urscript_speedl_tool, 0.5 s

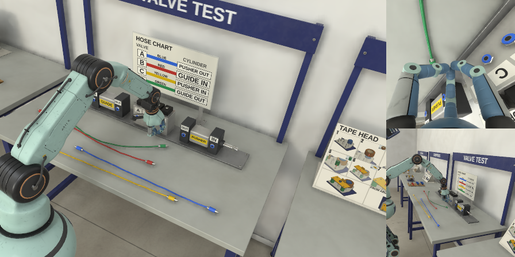R -70 966 1231, 14 96 24, 36 -27 89, 3, tips 0 -11 136, 8 4 147, -7 4 147. Base. Camera 1032, 6 60 80, 99 -11 0

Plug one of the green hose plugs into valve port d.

speedl(in_tool([-0.028, -0.029, -0.003, 0.31, -0.25, -0.41]), a=5)
rq_move(226)
set_thumb([0.000, -0.022, 0.011])
set_index([0.000, 0.000, 0.000])
set_middle([0.000, 0.000, 0.000])
set_base([0.000, 0.000, 0.000])
